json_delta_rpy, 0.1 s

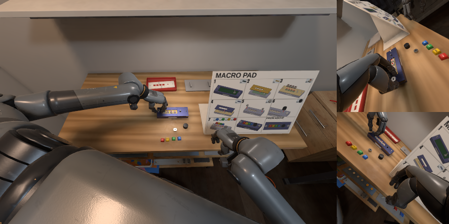R 370 -100 53, -5 -3 -100, 85 52 -5, 31, tips 17 23 123, 26 71 125, 6 71 125, -13 40 67. L 454 218 41, 0 0 -100, -57 82 0, 16, tips 17 -31 124, 25 -63 125, 6 -63 125, -13 -40 66. Head 22 56. Camera 116 27 596, 52 21 -83, 37 -93 0

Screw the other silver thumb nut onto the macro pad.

{"right": {"grip": 0.32}, "left": {"grip": 0.17}}
